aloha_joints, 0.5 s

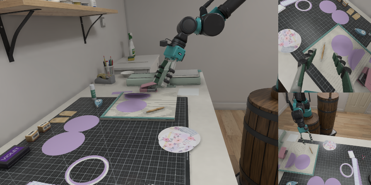R joints -60 16 128 13 59 -25, 503 559 147, 9 54 -84, 99 -16 0, 60. Camera -149 1057 395, 81 -48 -34, -53 -84 -9
[-1.042, 0.285, 2.242, 0.228, 1.038, -0.431, 0.52]

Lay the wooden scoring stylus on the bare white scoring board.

done
